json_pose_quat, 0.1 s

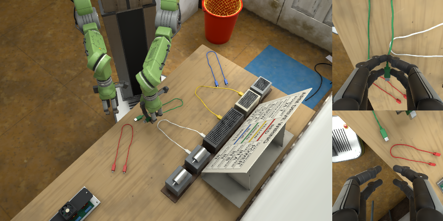R 417 -189 105, 19 -1 -98, 97 -14 19, 24, tips 18 -20 146, 18 20 147, -18 20 147, -18 -20 147. L 488 -30 74, 4 -1 -100, 92 38 3, 0, tips 18 3 147, 18 -6 147, -18 -13 146, -18 12 146. Base. Camera 1180 -124 1240, -51 12 -85, 27 96 -3
{"right": {"position": [0.417, -0.189, 0.105], "rotation": [0.066, 0.752, 0.652, 0.070], "gripper": 0.024, "thumb": [0.018, -0.020, 0.146], "index": [0.018, 0.020, 0.147], "middle": [-0.018, 0.020, 0.147], "ring": [-0.018, -0.020, 0.147]}, "left": {"position": [0.488, -0.030, 0.074], "rotation": [0.019, 0.556, 0.831, 0.004], "gripper": 0.000, "thumb": [0.018, 0.003, 0.147], "index": [0.018, -0.006, 0.147], "middle": [-0.018, -0.013, 0.146], "ring": [-0.018, 0.012, 0.146]}, "base": [0.000, 0.000, 0.000]}

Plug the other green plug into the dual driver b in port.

{"right": {"position": [0.423, -0.126, 0.103], "rotation": [0.054, 0.700, 0.708, 0.074], "thumb": [0.018, -0.021, 0.146], "index": [0.018, 0.020, 0.146]}, "left": {"position": [0.516, 0.003, 0.091], "rotation": [0.024, 0.436, 0.900, 0.004], "thumb": [0.019, -0.031, 0.121], "index": [0.018, 0.038, 0.109], "middle": [-0.018, 0.033, 0.112], "ring": [-0.018, -0.033, 0.112]}}
